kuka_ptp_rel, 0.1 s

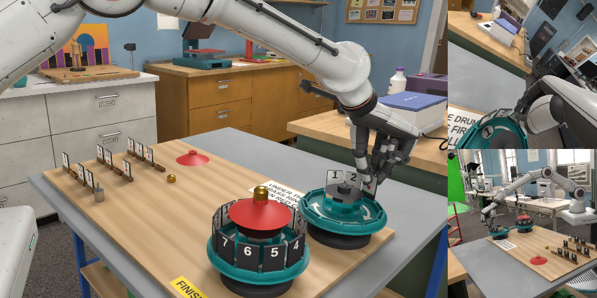R joints -4 48 66 0 29 -18, 886 94 137, 7 1 -100, 99 15 7, 0, tips 21 56 176, 34 77 178, 9 77 178, -14 60 79, -31 59 72. Torso joints 518. Base. Camera 335 -515 465, 29 89 -34, 95 -31 2

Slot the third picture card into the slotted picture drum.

PTP_REL {A1 -0.09, A2 0.20, A3 0.35, A4 -0.13, A5 -0.80, A6 0.44}
